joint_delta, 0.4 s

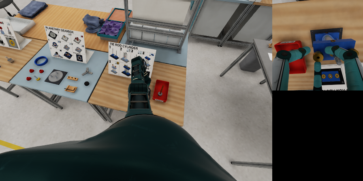R joints -13 45 37 -27 -112 -44, 546 56 958, 0 -1 -100, 60 80 -1, 42, tips 0 -29 152, 25 15 152, -25 14 152. Torso joints 842. Base. Camera 95 14 1720, 48 11 -87, 21 -98 0

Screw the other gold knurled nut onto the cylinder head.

R479421663399552247501t500500500i500500500m500500500 B500500500
